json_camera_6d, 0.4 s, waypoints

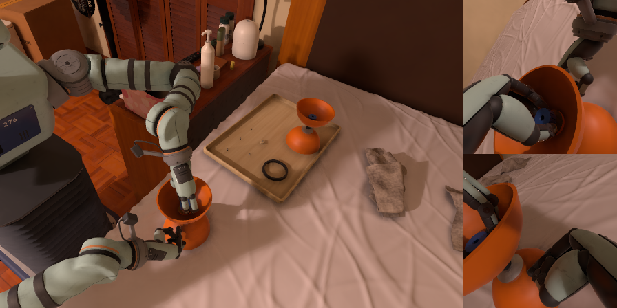R -133 190 675, 16 -32 93, 83 56 5, 0, tips 18 37 67, 15 38 104, 5 37 62. L -113 120 651, -9 67 74, -51 -67 54, 19, tips 13 -24 104, 18 -55 105, 3 -56 105. Base. Camera 687, 9 -67 -74
{"right": {"position": [-0.133, 0.190, 0.675], "rotation": [0.532, -0.767, -0.358, 0.831, 0.555, 0.045], "gripper": 0.000, "thumb": [0.018, 0.037, 0.067], "index": [0.015, 0.038, 0.104], "middle": [0.005, 0.037, 0.062]}, "left": {"position": [-0.113, 0.120, 0.651], "rotation": [-0.857, 0.324, -0.401, -0.507, -0.671, 0.540], "gripper": 0.019, "thumb": [0.013, -0.024, 0.104], "index": [0.018, -0.055, 0.105], "middle": [0.003, -0.056, 0.105]}, "base": [0.000, 0.000, 0.000]}

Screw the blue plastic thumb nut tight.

{"right": {"position": [-0.132, 0.191, 0.677], "rotation": [0.534, -0.767, -0.357, 0.830, 0.556, 0.045], "gripper": 0.000, "thumb": [0.018, 0.037, 0.068], "index": [0.013, 0.051, 0.107], "middle": [0.005, 0.037, 0.062]}, "left": {"position": [-0.113, 0.121, 0.652], "rotation": [-0.984, -0.177, 0.037, 0.155, -0.725, 0.671], "gripper": 0.000, "thumb": [0.014, -0.036, 0.101], "index": [0.017, -0.046, 0.103], "middle": [0.004, -0.050, 0.104]}, "base": [0.000, 0.000, 0.000]}
